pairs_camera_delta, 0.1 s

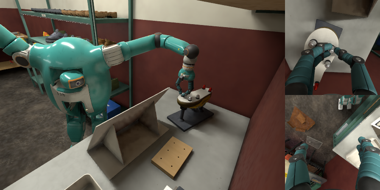R -677 -130 432, -4 86 51, 100 0 8, 126, tips 0 -75 146, 12 74 147, -12 74 147. L 234 -13 830, -4 86 51, -77 -35 53, 5, tips 0 12 145, 12 -8 145, -12 -12 146. Base. Camera 600, 4 -86 -51

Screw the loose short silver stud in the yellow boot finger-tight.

R: position x=+0 y=-1 z=+0 | L: position x=+2 y=-2 z=+0 rotation rx=+0.8 ry=-15.3 rz=-9.3 grip=+4 thumb thumb_x=+0 thumb_y=+3 thumb_z=+0 index index_x=+0 index_y=-3 index_z=+0 middle middle_x=+0 middle_y=-3 middle_z=+0 | base forward=+0 left=+0 turn_left=+0.0
